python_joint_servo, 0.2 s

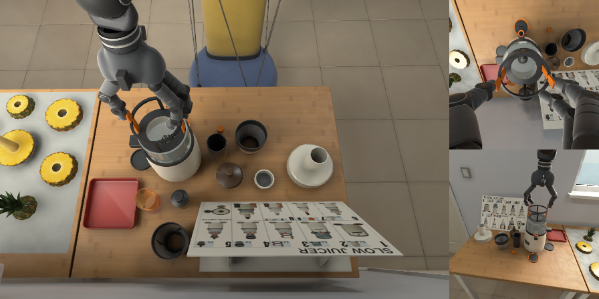R joints 132 34 -120 109 -70 19 77, 773 -178 331, 20 1 -98, 9 100 3, 94, tips 0 -64 177, 15 64 178, -15 41 177. Torso joints 604. Base. Camera 1046 -14 855, -35 -2 -94, -1 100 -2
arm.servo_j([2.295, 0.595, -2.101, 1.905, -1.214, 0.334, 1.348])
arm.gripper.move(0.094)
arm.move_thumb(0.000, -0.064, 0.177)
arm.move_index(0.015, 0.064, 0.178)
arm.move_middle(-0.015, 0.041, 0.177)
torso.move(0.604)
base.move(0.000, 0.000, 0.000)

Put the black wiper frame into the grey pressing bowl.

arm.servo_j([2.288, 0.604, -2.103, 1.918, -1.211, 0.320, 1.354])
arm.gripper.move(0.080)
arm.move_thumb(0.000, -0.050, 0.177)
arm.move_index(0.015, 0.043, 0.177)
arm.move_middle(-0.015, 0.042, 0.178)
